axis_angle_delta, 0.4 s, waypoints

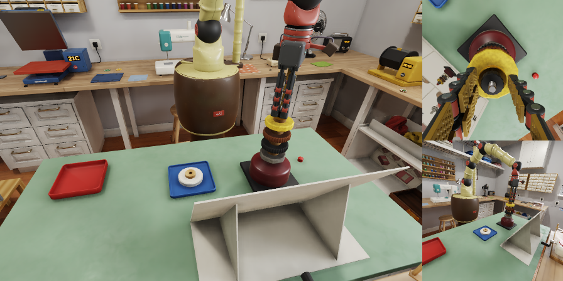R 685 1 271, 0 0 -100, -68 73 0, 42. Base. Camera 1150 -380 547, -77 28 -57, 33 94 0

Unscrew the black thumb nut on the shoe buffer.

position: -0.1 0.0 0.0; rotation: -0.05 -0.12 -0.99 3.2; gripper: 0.3
base: 0.0 0.0 0.0
